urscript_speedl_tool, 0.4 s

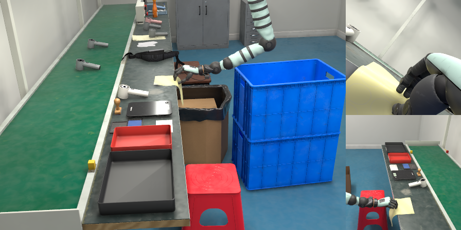R -2 792 2209, -71 70 0, -70 -71 0, 18, tips 15 30 125, 22 63 125, 5 64 126, -12 63 122, -32 64 109. Base. Camera 792, -2 42 91, 100 4 0

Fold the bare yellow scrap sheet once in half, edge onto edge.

speedl(in_tool([0.000, 0.006, -0.004, 0.00, 0.00, 0.00]), a=5)
rq_move(233)
set_thumb([0.000, 0.015, 0.000])
set_index([0.000, -0.010, 0.001])
set_middle([0.000, 0.005, 0.000])
set_ring([0.000, -0.013, 0.000])
set_little([0.002, -0.013, 0.000])
set_base([0.000, 0.000, 0.000])
